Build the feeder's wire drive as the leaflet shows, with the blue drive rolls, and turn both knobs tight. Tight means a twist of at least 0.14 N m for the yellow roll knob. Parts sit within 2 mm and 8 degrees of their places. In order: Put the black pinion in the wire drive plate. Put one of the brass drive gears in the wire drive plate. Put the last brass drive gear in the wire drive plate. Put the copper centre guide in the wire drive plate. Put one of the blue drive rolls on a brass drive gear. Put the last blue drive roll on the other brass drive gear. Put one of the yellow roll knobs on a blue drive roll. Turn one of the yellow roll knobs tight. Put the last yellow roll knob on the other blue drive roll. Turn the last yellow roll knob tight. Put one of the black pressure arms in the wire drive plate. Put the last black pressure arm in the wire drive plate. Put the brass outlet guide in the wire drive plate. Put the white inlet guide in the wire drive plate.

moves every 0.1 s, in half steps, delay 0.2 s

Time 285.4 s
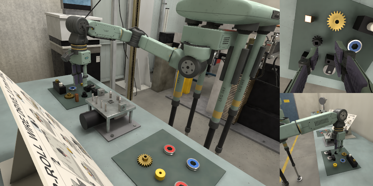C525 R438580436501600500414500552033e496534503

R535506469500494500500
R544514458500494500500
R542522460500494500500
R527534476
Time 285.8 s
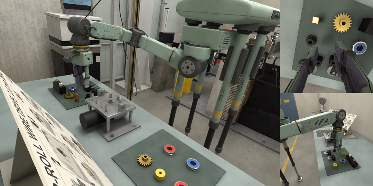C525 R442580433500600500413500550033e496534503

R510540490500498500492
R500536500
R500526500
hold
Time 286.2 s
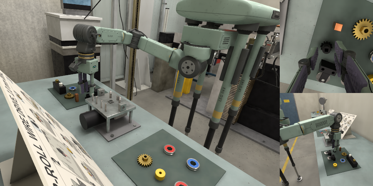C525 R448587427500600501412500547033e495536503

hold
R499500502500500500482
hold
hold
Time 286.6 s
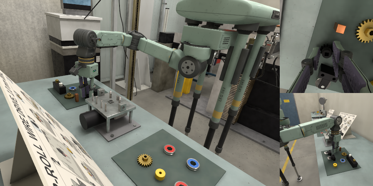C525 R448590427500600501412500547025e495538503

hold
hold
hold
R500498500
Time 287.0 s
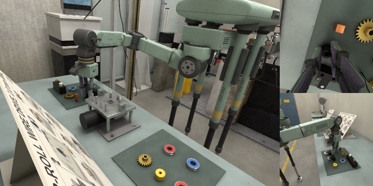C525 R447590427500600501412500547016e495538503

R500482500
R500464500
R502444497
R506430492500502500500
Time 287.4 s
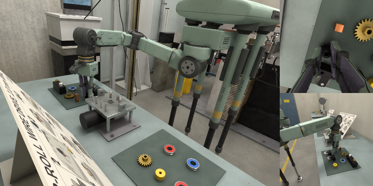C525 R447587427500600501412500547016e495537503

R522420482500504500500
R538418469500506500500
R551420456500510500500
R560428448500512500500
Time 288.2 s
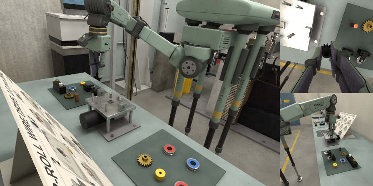C525 R465558412499600500417499556016e496519495

R576510433498514499500
R564520446500512500500e483504461
R537530466500508500500e474532474
R514536486e479536491
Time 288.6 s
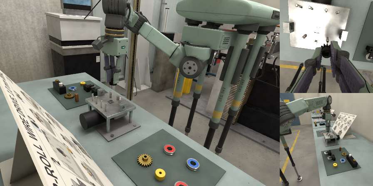C525 R481558398500600501424499565016e495513486

R502526497
R502514501
R500506500
hold
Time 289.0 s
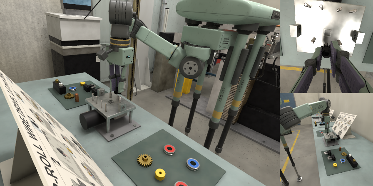C525 R485564394500600501425500567016e491519482

hold
hold
R500506500
R502512501500498500500
R502512501
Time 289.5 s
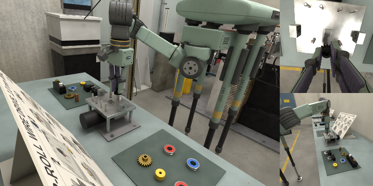C525 R485564394500600501425500567016e491519483

R500508500
R500506500
R500508500
R500514500
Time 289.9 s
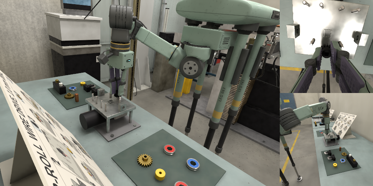C525 R485567394500600501425500566016e490520483

R500518500
R500516500
R500514500
hold
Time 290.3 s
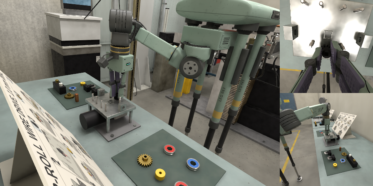C525 R485570394500600501425500566016e490521483

hold
R500502500500500500510
R500502500500500500506
hold
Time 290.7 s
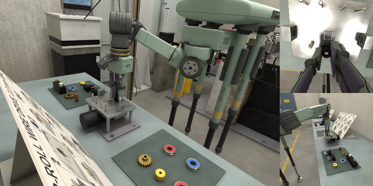C525 R485571394500600501425500566016e490522483

hold
R500498500
R500478500
R501456498
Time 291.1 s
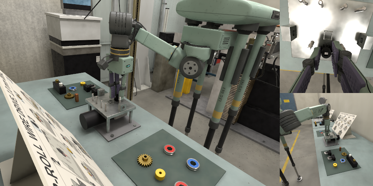C525 R485571394500600500425500566022e490522483

R505446491496504502500
R509446479490510503537
R516464464485518506500
R521486451480522509500e494504488
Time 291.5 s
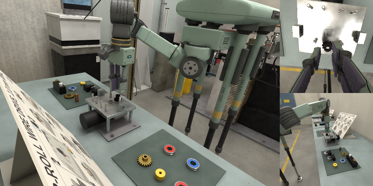C525 R486562393499600498426500568022e491518483

R524496445477524510500e486522486
R524498445476526511500e487518484
R524498447477526510500e485520480
R525498446477526510500e486516476
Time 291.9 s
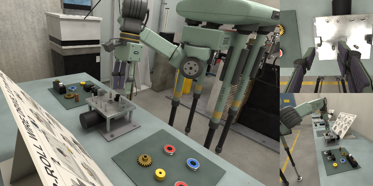C525 R490558382491598484439507579049e490518480

R524500445477526510500e493500474
R525504443481528508500e490502458
R531514438486530502500e486508435
R531524435494532495500e490498420
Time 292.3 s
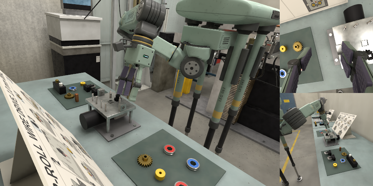C525 R495558370479593471455517588059e488520475

R529532441503530490500e491502411
R527538447510526485500e489524404
R526542452515524481500e492530407
R525542453517524478500
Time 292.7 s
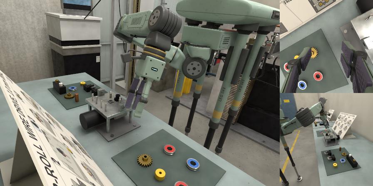C525 R502564357477594475477520595059e485521458

R525540456517522478500
R524540457516522480500
R522546459515522481500e513508436
R519548464512518484500
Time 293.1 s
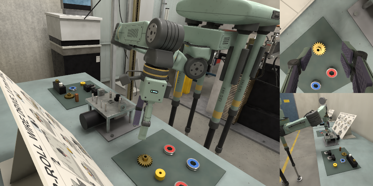C525 R507573347490599491497509600059e485526439

R513542477507510491500
R506538489502504494500
R501520496500502497500
R500506500
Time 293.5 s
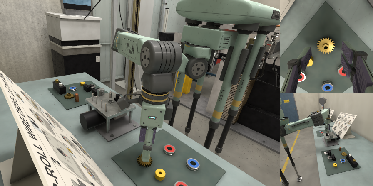C525 R511583340500600501509499600059e487529427

hold
hold
R500520500
R500536500499500502492
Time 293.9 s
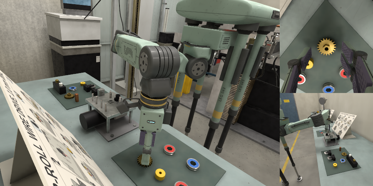C525 R511585340501600500509500600059e486531426

R500536500
R500524500
R500512500
hold
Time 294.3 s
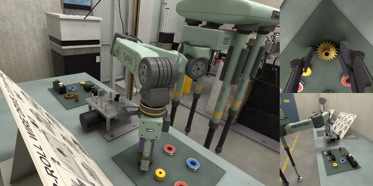C525 R511591340500600500509500600051e486533427

hold
R502500501500500500479
hold
hold
hold
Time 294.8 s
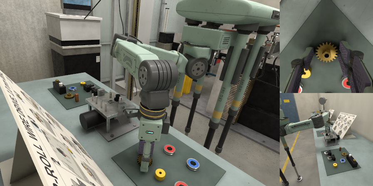C525 R511592340500600500509500600050e486534427

hold
hold
R500490500
R498472499
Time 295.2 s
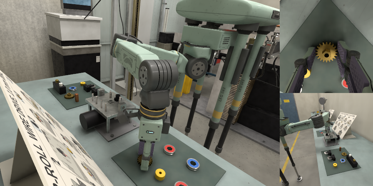C525 R511592340500600500509500600042e486534427

R499452502
R498436506500502500500
R489426520500512500500
R476428543500526500500
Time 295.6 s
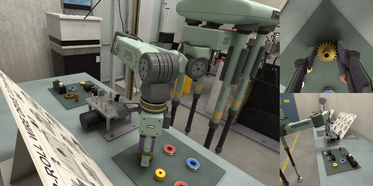C525 R511587340500600500509500600042e486531427

R470432560500534500500
R465436569501536498500
R466446568501536498500e499474566
R464452568503538500500e500478567
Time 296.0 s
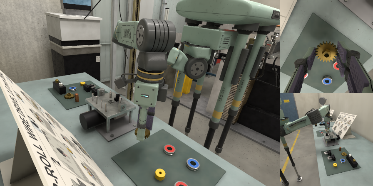C525 R507571349500600499526501597042e486522436

R465462567503538500500
R465472569500540500500
R466484568500538500500
R464494568501538498500
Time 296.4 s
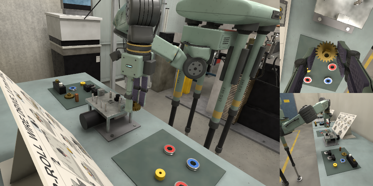C525 R499560364500600500552500585042e487517452

R465500567501536498500
R466506565502536501500
R474512551502528501500
R483522530501518498500e502512530
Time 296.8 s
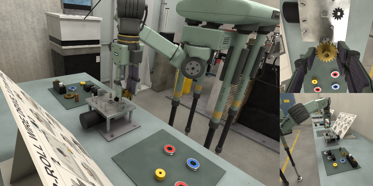C525 R491558379500600499574500567042e489515468

R492524514501510498500e496516515
R496518505
R499510502
hold
